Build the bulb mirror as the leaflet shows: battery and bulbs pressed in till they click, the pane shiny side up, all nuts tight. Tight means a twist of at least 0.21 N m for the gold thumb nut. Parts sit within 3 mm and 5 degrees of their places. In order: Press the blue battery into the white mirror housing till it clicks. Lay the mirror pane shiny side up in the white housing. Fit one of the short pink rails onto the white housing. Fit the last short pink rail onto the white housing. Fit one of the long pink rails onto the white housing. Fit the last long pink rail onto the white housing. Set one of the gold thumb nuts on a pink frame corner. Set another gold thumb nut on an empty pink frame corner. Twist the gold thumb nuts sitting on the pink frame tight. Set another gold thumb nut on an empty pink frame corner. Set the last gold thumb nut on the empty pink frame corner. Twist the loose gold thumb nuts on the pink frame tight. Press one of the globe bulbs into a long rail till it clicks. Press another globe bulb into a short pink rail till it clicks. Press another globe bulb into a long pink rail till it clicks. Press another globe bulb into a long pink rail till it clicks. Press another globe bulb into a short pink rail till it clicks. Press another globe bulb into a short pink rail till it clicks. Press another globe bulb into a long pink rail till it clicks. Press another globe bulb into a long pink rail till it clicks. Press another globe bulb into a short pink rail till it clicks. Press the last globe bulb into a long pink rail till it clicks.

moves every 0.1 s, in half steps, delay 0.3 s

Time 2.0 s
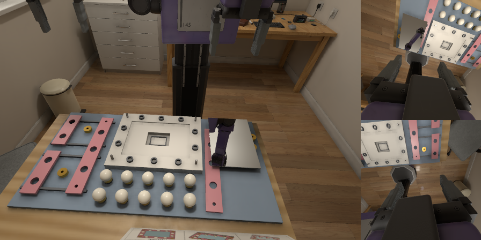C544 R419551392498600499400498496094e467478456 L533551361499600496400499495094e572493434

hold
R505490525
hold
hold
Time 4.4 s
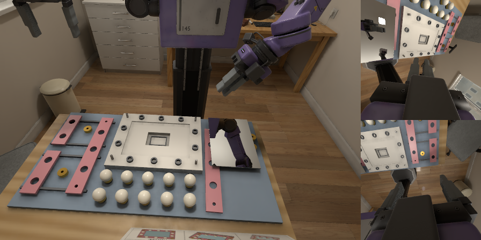C544 R416552387498600500400498499094e467478451 L533587370429571495429429498014e619505425

L532598560494478569500
L537588557490462560500e579682597
L538576553488446546500e562640611
L541566552489436534500e543610612
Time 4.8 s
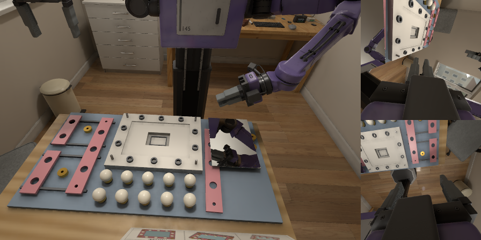C544 R417552387498600500400498499094e467478451 L535604379407535492465406498014e642541429

L541560550490432526500e531588606
L540560548490430524500
L539558543491426522500
L539558537493418517500
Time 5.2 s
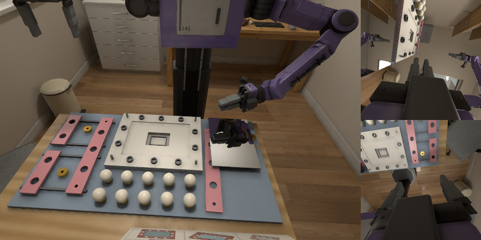C544 R416552387498600500400498499094e467478451 L541615388408511461489401497014e650562446

L538554533495412511500
L535554529496410505500
L529552528500410500500
L526552525501412498500
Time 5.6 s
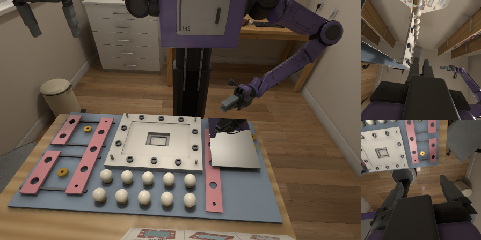C544 R416552387498600500400498499094e467478451 L546623395431500427501400500014e650574456

L522548517501418498500
L520546504501426498500
L514538494500442500500
L511526493500462500500
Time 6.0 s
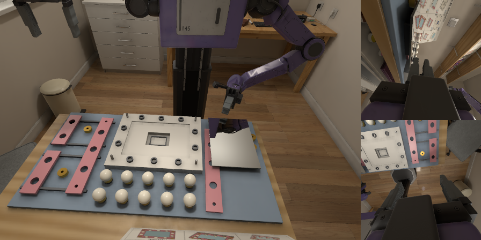C544 R416552387498600500400498499094e467478451 L551631399472499404501400501014e641591459

hold
hold
L500500500
hold
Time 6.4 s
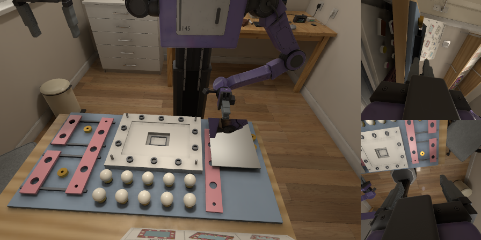C544 R416552387498600500400498499094e467478451 L553636399497499400500400501014e632602462

hold
hold
L499500477
L497500455
L497500434500498500500
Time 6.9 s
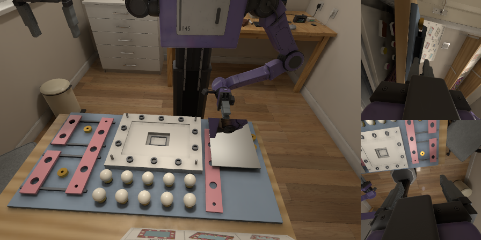C544 R416552387498600500400498499094e467478451 L553636399498499400500400501014e631602463

L498498432
L498498451
L500498473
hold
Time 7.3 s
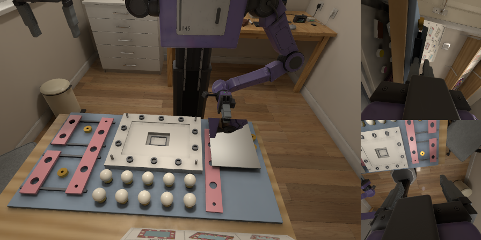C544 R416552387498600500400498499094e467478451 L552636391499499400500400501014e630603459

hold
hold
L498500499500500500486
hold
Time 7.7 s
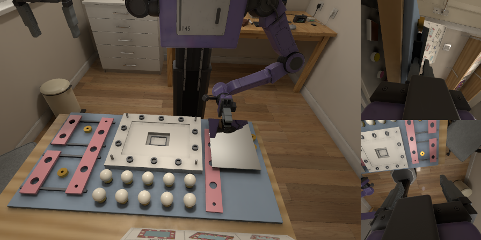C544 R416552387498600500400498499094e467478451 L552636387499499400500400501014e629602457

hold
hold
hold
hold
hold
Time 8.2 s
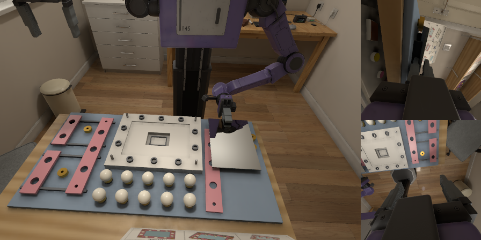C544 R416552387498600500400498499094e467478451 L552636387499499400500400501008e629603457

L500498500
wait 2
L500490500498500501500
L500476500494500500500
L500460500487500500500
L500452500485500500500
L500454500485500502500
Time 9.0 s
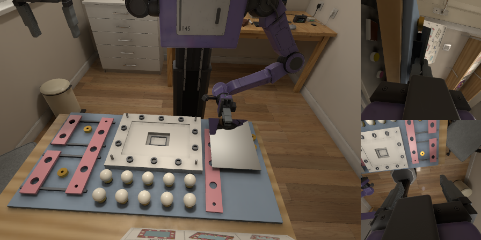C544 R416552387498600500400498499094e467478451 L552635387499498400500400502008e630602457

L500468500
hold
L498492499494500500500
hold
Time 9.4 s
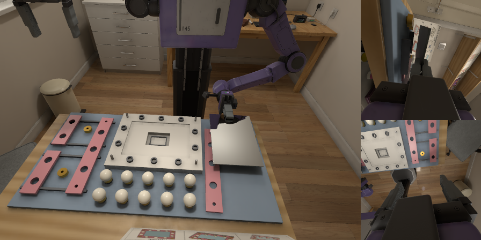C544 R416552387498600500400498499094e467478451 L552628387499493400501400507008e631601457

hold
L520490510496504501500
L542482521496510501500
L571472536496518499500
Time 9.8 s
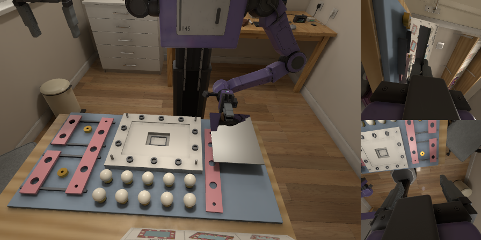C544 R416552387498600500400498499094e467478451 L552628387499491400501400509008e630602457

L587466543496522499500
L598462549496524499500
L600462549496524501500
L597462551496524501500
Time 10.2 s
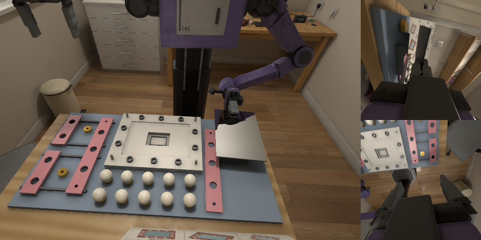C544 R416552387498600500400498499094e467478451 L561625391490491401501400509008e641591459

L597460553498524501500
L597458553498524501500
L599458553498524501500
L596462550496522501500
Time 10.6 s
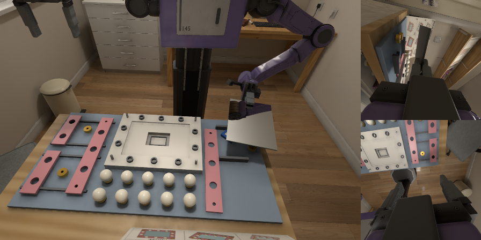C544 R416552387498600500400498499094e467478451 L576619399476491403503400509008e653569467

L588466546496518501500
L573472535e501414523
L557476526
L535484515498502501500
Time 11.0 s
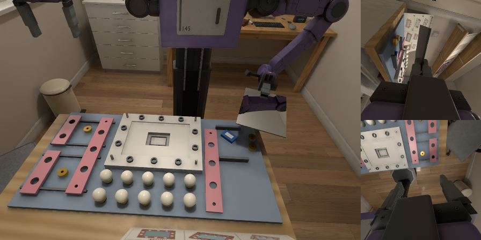C544 R416552387498600500400498499094e467478451 L591613408463491408504400508008e657548475

hold
hold
hold
hold
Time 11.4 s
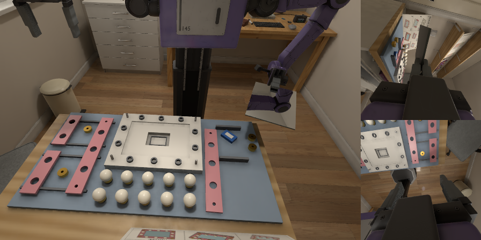C544 R416552387498600500400498499094e467478451 L599610411461491409504400508008e656539477

R513522491 L511498497498486501500
R529548480500502500500 L520498496498472501500
R550582465498504499500 L531498495498460501500
R562604454 L533498495498458501500
R568618448498506501500 L533500495498458501500
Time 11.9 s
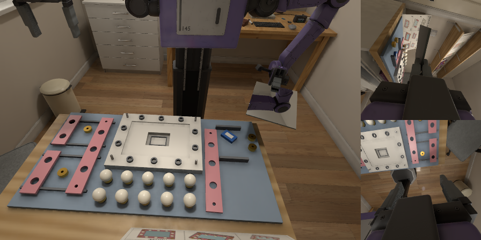C544 R417554386498600500400498499094e467478450 L600610411464491407504400509008e656540477

R571624446498506501500e526532435 L533498495498458501500
R573622447496506501500e529536433 L530498497498458501500
R573614451496506499500e521534439 L530500499498460499500
R554580466e485514466 L521500500496472499500
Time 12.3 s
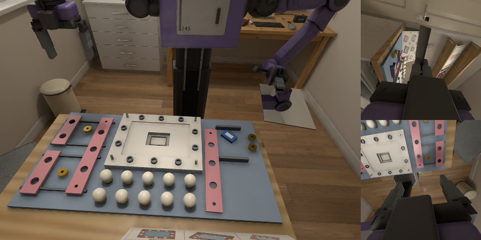C544 R427570379498600500400498501094e471482442 L605610411487491401502400509008e656544477

R531544482498504499500e443494495 L512500502
R510514495e406480519
Re391482527
Re386488530
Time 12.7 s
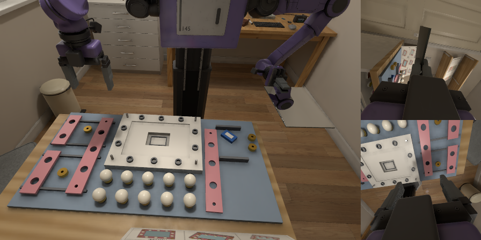C544 R438587372497600499400498505094e470485434 L610611410508491401500400509008e656548476

Re385498528
Re384508525
Re384516523
Re385526521
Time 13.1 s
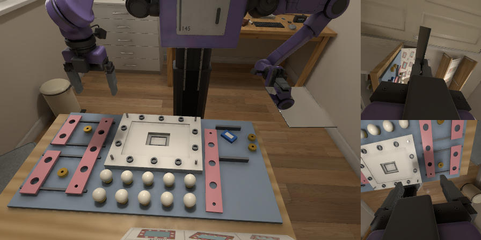C544 R438588372498600498400498505094e453483439 L610611411508491401500400509008e656548476

Re385538521
Re383548519
Re384560517
Re387570514
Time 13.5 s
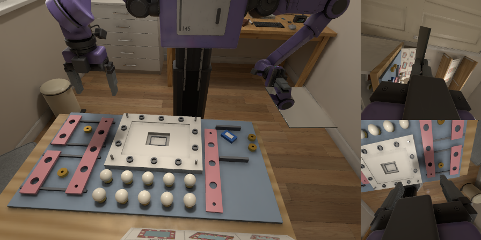C544 R438588372498600498400498505094e434486442 L610611411508491401500400509008e656548476

Re393582509
Re401592508
R500500500500500500467e411598504
R521520492498504499500e446576484
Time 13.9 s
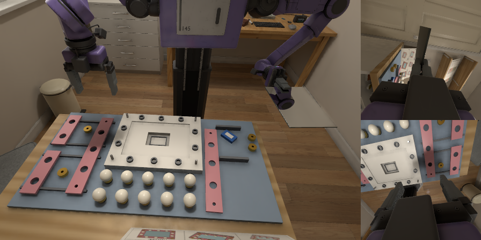C544 R439588372498600498400498505094e416497444 L610611411508491401500400509008e656548476

R554546481496508501500e493540456
R590564479495514503500e536504431
R615568481493518502500
R632562492491520503500
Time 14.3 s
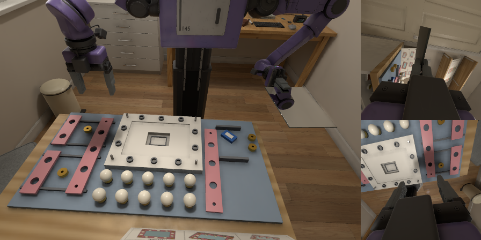C544 R440589371498600498400498506061e406509442 L610611411508491401500400509008e656548476

R638556500491524503500e594468424
R644552508489526503500e608468426
R645548511489528503500e620472430
R648548510489528501500e633476434
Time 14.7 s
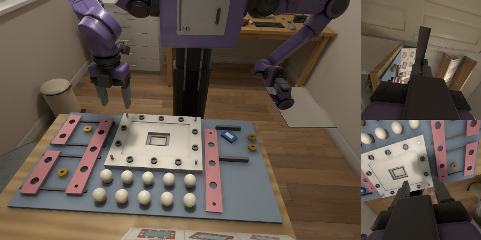C544 R457599369495600494401496516061e417506430 L610611410508491401500400509008e656548476

R648548510489526503500e643484441
R646548509489526503500e650494447
R644548508489528503500
R644546508489528501500
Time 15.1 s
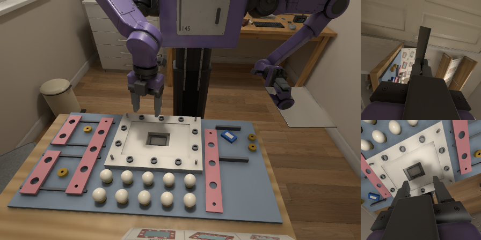C544 R480607370491599490405495531061e438502419 L610611411508491401500400509008e656548476

R646544509489528501500e656524476
R644544508489528503500e644538481
R641544510489528503500e637548490
R641544510489528503500e623564487
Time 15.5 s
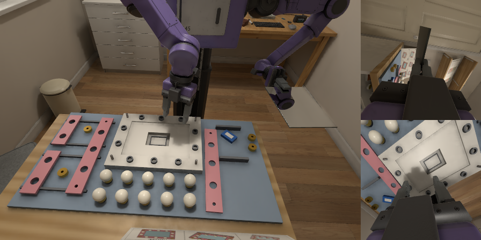C544 R503615371487598486411495546061e462503413 L610611411508491401500400509008e656548476

R643544510489526503500e609582485
R639546509489526503500e592600480
R630550506491526503500e581616481
R601550504491524503500e563610486
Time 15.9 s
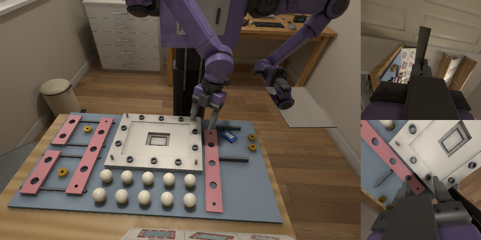C544 R526622373483597483420496559061e483512410 L610611411508491401500400509008e656548476

R566550503493518502500e543592490
R532538504493512502500e523562494
hold
hold
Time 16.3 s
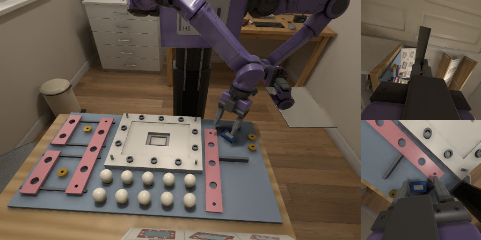C544 R546629374478596481429497570061e494530408 L610611411508491401500400509008e656548476

R500502500
hold
hold
R500500500
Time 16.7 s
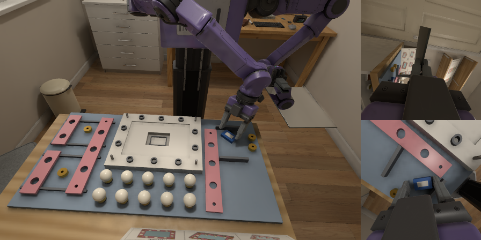C544 R549633374476595480432498573061e495534407 L610611411508491401500400509008e656548476

hold
L498494499
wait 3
R500508506500502500500
R500518508500504500500e499518496 L499496502
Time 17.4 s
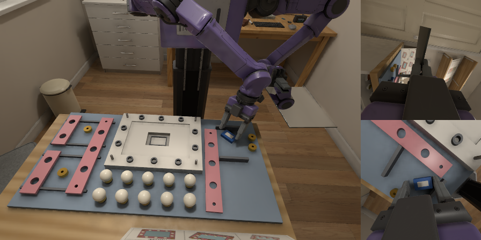C544 R549633374476595480432499573061e495534407 L610610410508491401500400509008e656548476

R500532508e495536490
R500538506e493546488
R499530502e490536491
Re495522494
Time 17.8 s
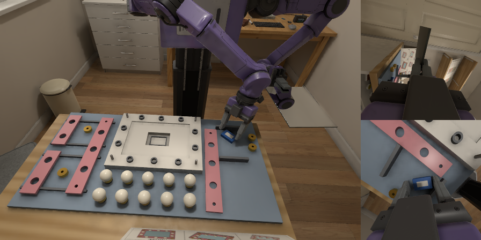C544 R549636375476595480433498574061e495536407 L610610411508491401500400509008e656548476

hold
hold
hold
R498500501500500500484
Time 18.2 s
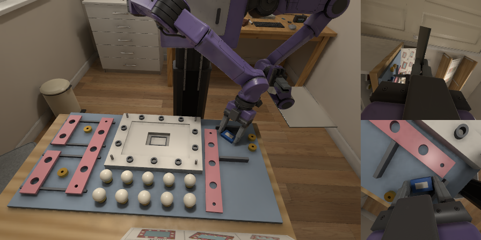C544 R549640375476595480433498574061e494541406 L610610411508491401500400509008e656548476

hold
hold
hold
hold
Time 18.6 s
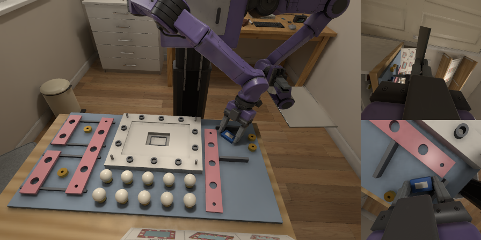C544 R549640375476595480433499574053e494541406 L610610411508491401500400509008e656548476

R500500500500500500492
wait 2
R498478501
R494456500
R473438498500492500500
R447438494502484501500
R409452491502472501500e404436479
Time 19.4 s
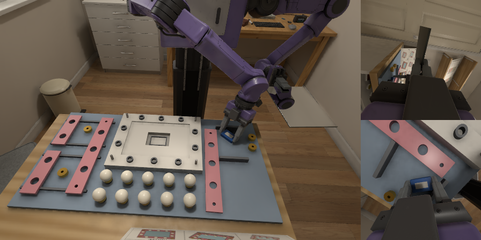C544 R549637375476595480433499574053e493539406 L610610410508491401500400509008e656548476

R380466489502462501500e377442477
R364478488502456501500e359450482
R358484486500454500500e354458491
R360486485500454500500e353468501
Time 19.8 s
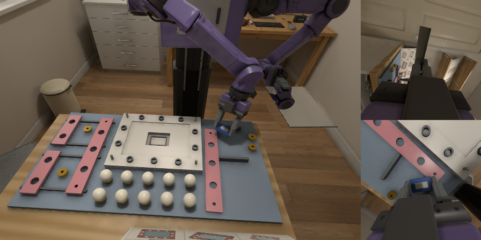C544 R538629374479595477424498565053e481529403 L610610411508491401500400509008e656548476

R361488483500454500500e352478511
R363488483502454501500e351486522
R362492485502454501500e350494534
R364492488502454501500e353502543
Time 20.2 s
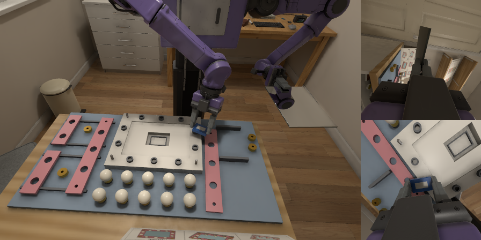C544 R515626371486595472410499543053e457523402 L610610411508491401500400509008e656548476

R371500492500458500500e363510550
R394516493499466502500e393520543
R422536495499476502500
R451546497499484502500
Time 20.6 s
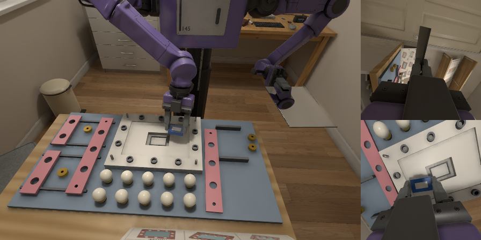C544 R493625368493595470402499519053e433522408 L610610411508491401500400509008e656548476

R468544496
R482530499500496500500
hold
hold
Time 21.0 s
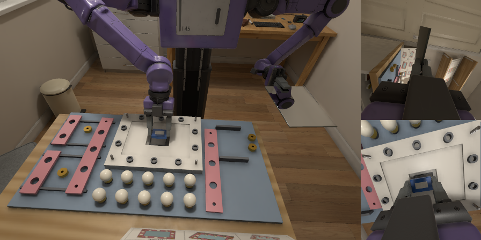C544 R482631367496595469400498507053e424527411 L610610411508491401500400509008e656548476

hold
hold
R504508501
R506516502498498499500
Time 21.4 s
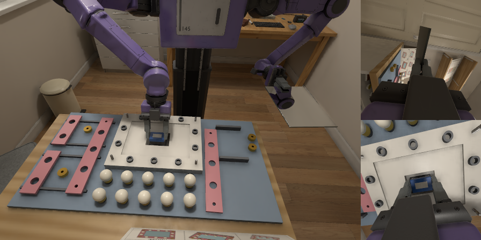C544 R481633367496595470400498507053e423528411 L610610411508491401500400509008e656548476

R505518504
hold
R499512502
R499514502
R500520500
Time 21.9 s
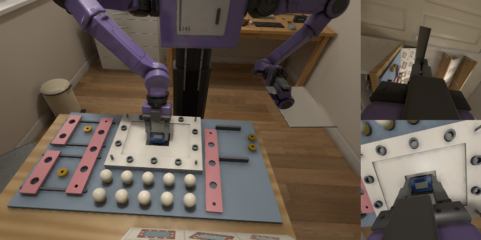C544 R481635367496595469400498506053e424529410 L610610411508491401500400509008e656548476

R500520500
hold
hold
R502504501
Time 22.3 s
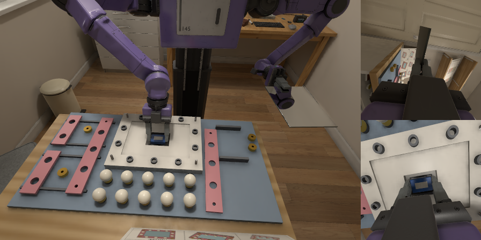C544 R481638367497595469400498506053e425530409 L610610411508491401500400509008e656548476

R502500501
R502498501
hold
hold
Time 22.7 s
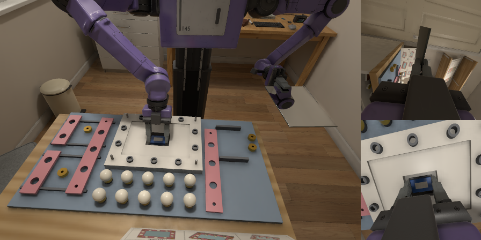C544 R481638367497595469400498506053e425530409 L610610411508491401500400509008e656548476

hold
R502498501500500500514
R502498501500500500506
hold
hold
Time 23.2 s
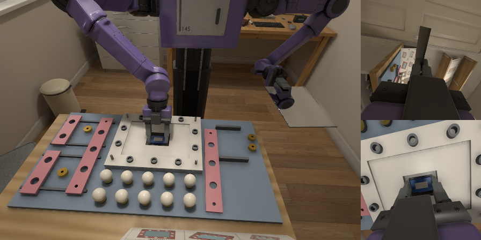C544 R481638367497595469400498506054e425530409 L610610411508491401500400509008e656548476

hold
hold
R499496502 L489498495498506499500
R500486500 L472500487498518499500
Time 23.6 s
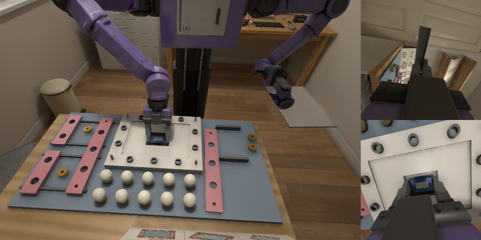C544 R482638367497595469400498506059e425530409 L610610411508491401500400509008e656548476

R498476499e489490509 L450502479499534498500
R494464498e485486514 L429506472501550498500
R486462498502500501500 L413508469501560496500
R474464496506500500500 L406508467503564497500
